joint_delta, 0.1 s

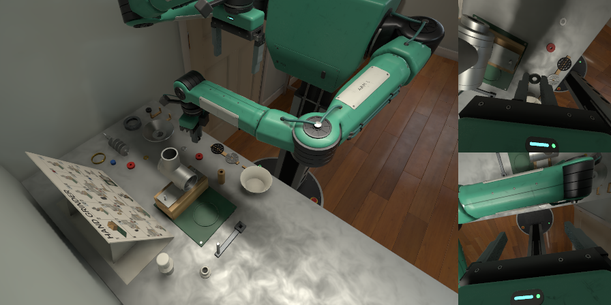R joints 94 25 -61 117 -71 115 -82, 419 -70 510, 0 0 -100, 0 -100 0, 110. L joints 78 -5 -92 84 -101 88 16, 483 -176 206, -2 0 -100, -96 -29 1, 21. Torso joints 820. Base. Camera 890 289 864, -50 -39 -77, -64 77 2

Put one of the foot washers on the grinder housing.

L511512483499503479261479 B500500500
